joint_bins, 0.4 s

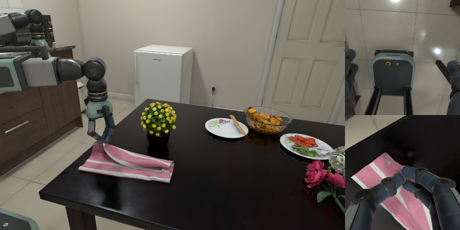R joints 63 93 60 0 -93 -40, 269 -597 66, 0 0 -100, 92 -39 0, 0, tips 0 -6 146, 12 7 147, -12 7 147. L joints -25 104 189 0 -104 115, 585 -80 191, 0 0 -100, 0 -100 0, 126, tips 0 75 145, 12 -74 147, -12 -74 147. Torso joints 528. Camera -311 -1002 469, 88 24 -41, 28 -96 4

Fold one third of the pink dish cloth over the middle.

140 126 124 126 130 152 0 128 128 128 128 128 128 128 128 128 128 128 128 128 128 128 255 128 128 128 128 128 128 128 128 128 128
